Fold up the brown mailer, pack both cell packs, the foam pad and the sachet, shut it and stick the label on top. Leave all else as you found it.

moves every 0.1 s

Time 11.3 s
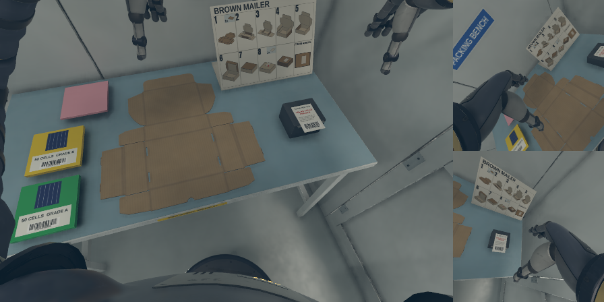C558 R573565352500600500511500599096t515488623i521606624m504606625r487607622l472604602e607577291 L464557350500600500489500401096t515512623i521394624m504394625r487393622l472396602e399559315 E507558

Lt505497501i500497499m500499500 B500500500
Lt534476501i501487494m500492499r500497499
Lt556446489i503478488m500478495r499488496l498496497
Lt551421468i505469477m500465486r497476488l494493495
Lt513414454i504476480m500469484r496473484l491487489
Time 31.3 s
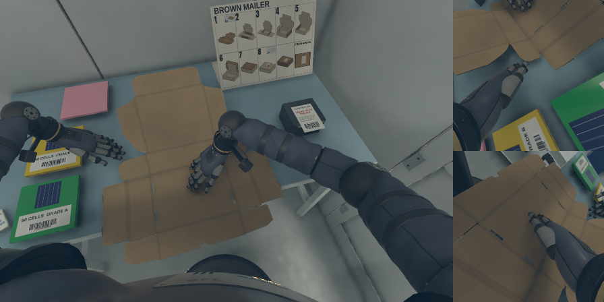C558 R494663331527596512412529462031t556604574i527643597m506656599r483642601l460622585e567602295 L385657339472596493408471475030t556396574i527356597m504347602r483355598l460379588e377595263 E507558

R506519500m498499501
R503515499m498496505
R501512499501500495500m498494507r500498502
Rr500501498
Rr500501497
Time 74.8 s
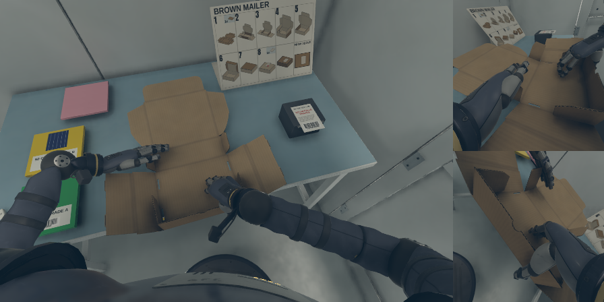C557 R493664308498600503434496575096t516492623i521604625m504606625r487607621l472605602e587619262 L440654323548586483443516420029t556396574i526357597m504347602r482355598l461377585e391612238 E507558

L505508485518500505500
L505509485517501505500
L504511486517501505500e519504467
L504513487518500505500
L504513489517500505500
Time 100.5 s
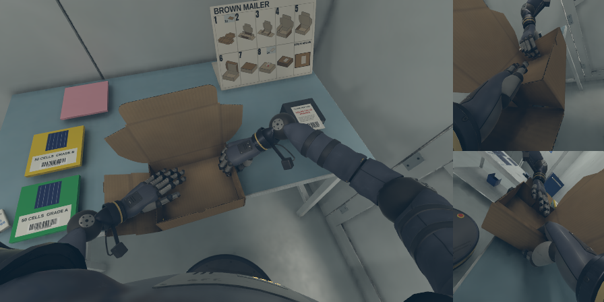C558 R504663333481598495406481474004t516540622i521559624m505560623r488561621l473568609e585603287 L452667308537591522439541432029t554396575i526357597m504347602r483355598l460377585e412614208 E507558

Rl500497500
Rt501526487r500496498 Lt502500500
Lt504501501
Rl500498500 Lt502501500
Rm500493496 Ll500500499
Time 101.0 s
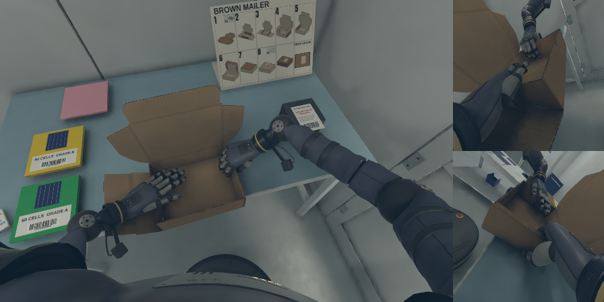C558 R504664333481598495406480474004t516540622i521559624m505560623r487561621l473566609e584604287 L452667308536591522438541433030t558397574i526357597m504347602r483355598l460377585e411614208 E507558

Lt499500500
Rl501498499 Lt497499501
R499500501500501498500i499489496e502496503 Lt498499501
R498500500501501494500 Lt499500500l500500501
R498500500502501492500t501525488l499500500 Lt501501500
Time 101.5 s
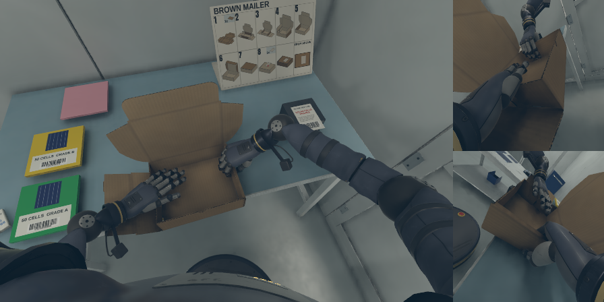C558 R504663333483599495405483474004t515541622i521559624m505560623r487561621l474565608e585602289 L452667308536591522439541433029t556396575i526357597m504347602r483355598l460377584e412614208 E507558

R497501500503500491500t501527487i500487495m500491496 Lt500501500
R497501500503500491500 Lt499500500
R498501499502501490500 Lt503501500
R498501499502501490500
R498502500502500490500
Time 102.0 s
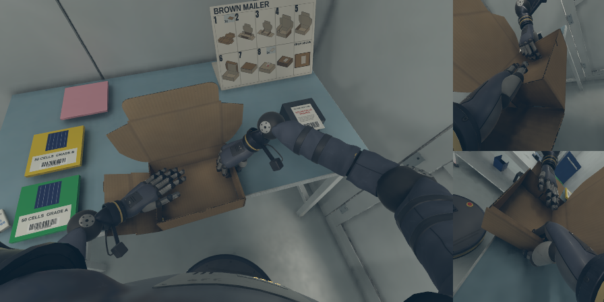C558 R503664333502600500403502474004t515540623i521558624m504559622r487560620l473565608e583599292 L452667309536591522439541433029t555396574i526357597m504347602r483355598l460377585e411614208 E507558

R499502500502500493500
Lt502501500
R500502500500500499500t502529486i499489496 Ll500501501
Lt503501500
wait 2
Rt501525488i499491497r501498500 Lt501500500
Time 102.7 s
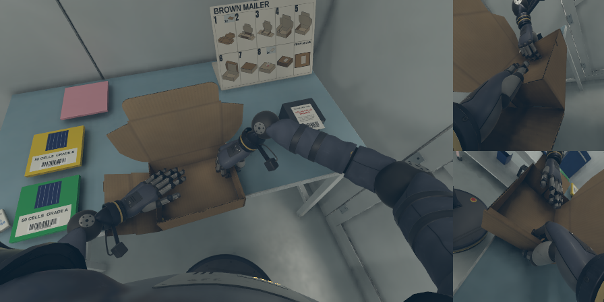C558 R503663333508600502404508474004t515540623i521558624m504559622r487560620l473565608e582598294 L452667309536591522439541433030t557397574i526357597m504347602r483355598l460377585e411614208 E507558

Rt500519492i500494499m500494498r501499500l500500501
Rt500515494i500496499m500495498 Lt499499500
Rt500513495i500498499m500496498r500499500
R500503500t500512496i500499500l500499500 Lt498499500
Rt500510496i500499500m500497499 Lt497499500
Rm500498499 Lt496498500l501500500
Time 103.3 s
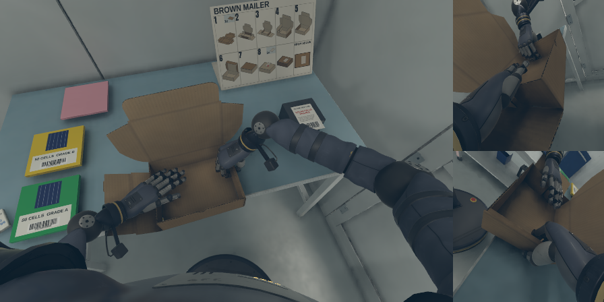C558 R503663333508600502404508474005t515539624i521558624m504559622r488560620l473564609e582598294 L452667308536590522438541433029t556396574i526357597m504347602r483355598l460377585e412614208 E507558

Ri500501500m500499500 Lt499500500
Rt500510497
R502503502t500509497 L501505502t497499500 B499500502
R504503504 L502505505500501500500t495498500 B497500506
R505503506500501500500i500499500 L503505508t498499500l499500500 B495500511
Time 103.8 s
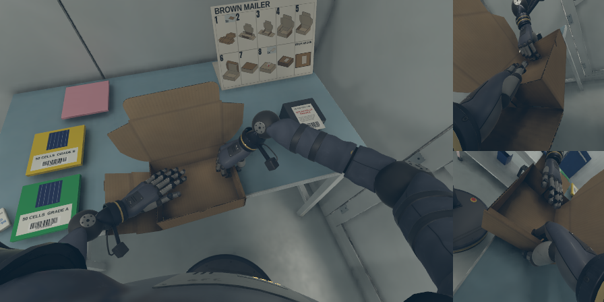C558 R504663333508600502404508474006t515539624i521559624m504560622r488560620l473564609e582597294 L452667309536591522438541433028t553395574i526357597m504347602r483355598l461377585e411615209 E507558

R505503508500502500500 L504505510500501500500t502501500 B493500515
R506502509500502500500i500500501 L505505512500502499500t503502501 B491500519
R507502509500502500500r500501501 L507505513500503499500 B490500521
R509502509500503500500 L509506514t502502501 B490500522
R511503508500503500500 L510506514500503500500t501501500 B490500521
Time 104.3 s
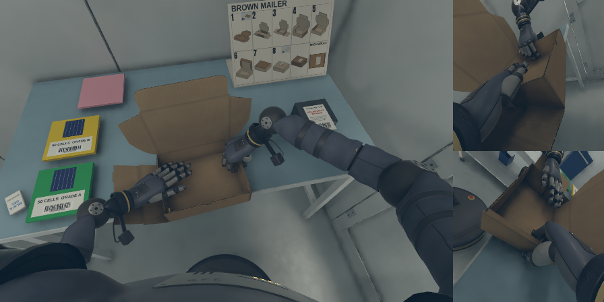C558 R508663338508600502403508479006t515537624i521557624m504559622r488560621l473564609e584597294 L456667316537591521436541435029t555396574i526357597m504347602r483355598l460377585e411618216 E507558

R513503508500503500500 L512506514500504499500 B490500521
R514503507499503500500 L513506514500504499500t502501500 B490500519
R513503505499503500500t500512496i500500499m500502502r500499500 L513506512500503499500t502500500 B492500516
R512503503500503500500i500502500m500500501 L511506509500503500500 B494500511
R511502501500503500500t501512496i500500499m500502502 L510506506500503500500l500501501 B496500507
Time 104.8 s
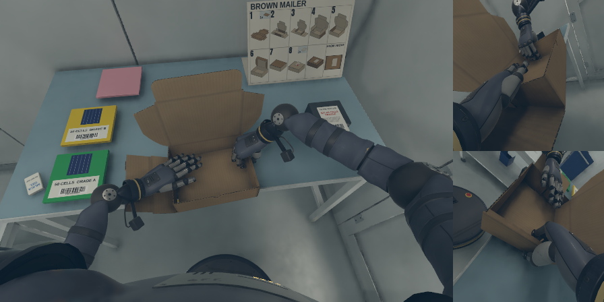C557 R516664341508600501402508484006t514538624i521558624m504560623r488560621l473564609e588596292 L462667322538591519432541440029t556396574i526357597m504347602r483355598l460377585e412622225 E507558

R510502499499503500500t502510497i500500501m500499500r500498499 L509505504500503499500t501500500
R509503498i500499500 L508505503500502499500
R508503499500501499500i500498500e507497498 L506506503t499500500
R507503500500501499500m501497499 L504506502500501500500
hold
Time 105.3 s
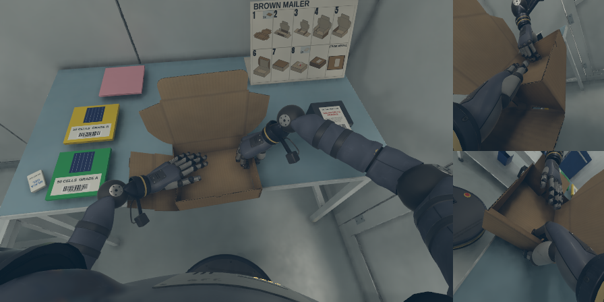C557 R519663340508600501401508487006t514540623i521560625m504561624r488562622l473564609e592595291 L466667324539590518430542442029t557396574i526357597m504347602r483355598l460377585e413623228 E507558

R506503501i500496499r500497499 L501506501
Rm500496498 Lt499500501
R504503502
hold
R504503502 L500506500
hold
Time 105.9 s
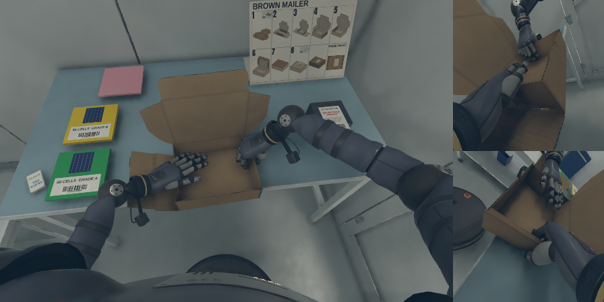C557 R519663340508600500401508487006t515540623i521560625m504561624r488562622l473564609e591595291 L466667324539590518430542442029t556396574i526357597m504347602r483355598l460377585e413623228 E507558

R500501501500500500500 L501494500
Rt502507498 L501482499
R501501501500500501500 L503473497500501501500
R502500501500500504500 L504471494499502504500
R502500501500500506500 L508471491497503508500
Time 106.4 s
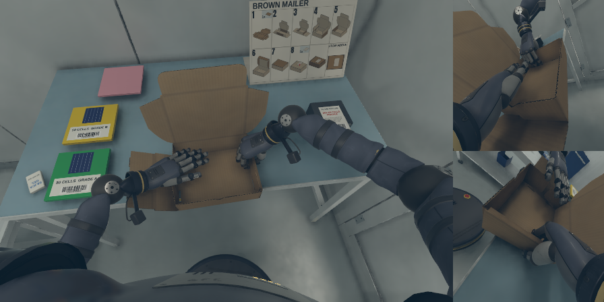C558 R519663340505600500401505487006t515539624i521560625m504561624r488561621l473564609e592596290 L467658322536592516428539443029t555396575i526357597m504347602r483355598l460378585e410621227 E507558

R501500500499501506500i500498499 L512471489495505512500e496500510
R501500500499501506500 L514471487494506515500e499503517
R501500500499500507500 L514471487494506515500t501500500e500505524
R501500501499500507500 L514471487494506515500
R500500500499500507500r500497499 L514472486494506516500
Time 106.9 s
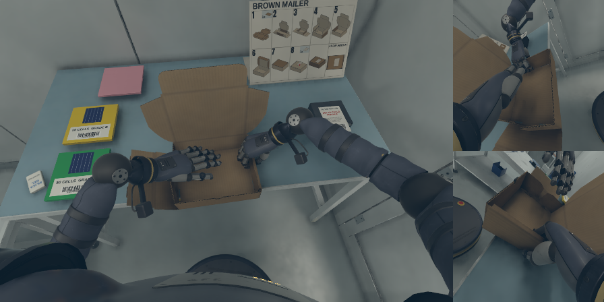C558 R519663340494600498401493487006t515540624i521560625m504561624r488561621l473564609e593598287 L473643315513599504415513448029t556396575i526357597m504347602r483355598l460378585e409623237 E507558

R500499500500500505500i499497500 L513472486494506516500
R500500500 L513472487494506515500t501500500
L510478490495504512500
Ri500496499m500496499 L505489495498502506500t499500500
Lt497499500
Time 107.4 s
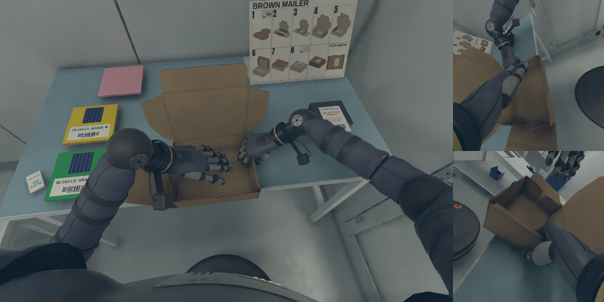C558 R519663340489599498401489487006t515540624i521560625m504561624r487561621l473564609e593599286 L477631309490599496411489455030t557397574i526357597m504347602r483355598l460378585e413624256 E507558

Rt501508497m500496498
Rm500496498 Lt499499500
hold
hold
R501499498 L500500499
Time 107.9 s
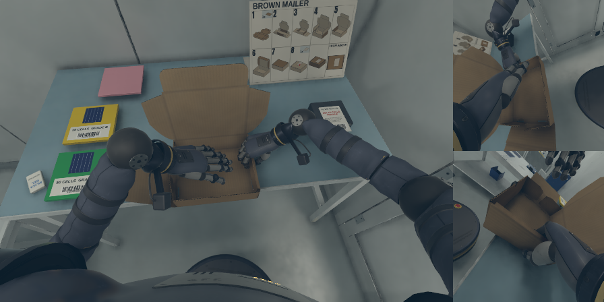C558 R519663340489599498401489487006t515540623i521560625m504560624r487560621l473564609e593599286 L477631309490599496411490455029t556396574i526357597m504347602r483355598l460378585e413624257 E507558

Lt500500499
L500500499t499500500
R500500500 Lt499500500
Lt498499501
Lt501500500
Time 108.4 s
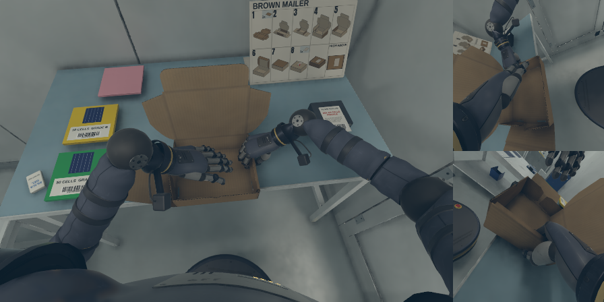C558 R519663340489599498401489487006t515540623i521560625m504560624r487560621l473564609e593599286 L477631308490599496411490455029t556396574i526357597m504347602r483355598l460378585e413624256 E507558

Lt510507504i499504506m500502503
Lt523531519i497515515m500511510r501506506l501501501
Lt514560537i496524520m500525518r502514513l503502503
Lt481583544i496531520m500538518r504527519l507509510
Lt444584530i498520511m500533511r504531517l510517516
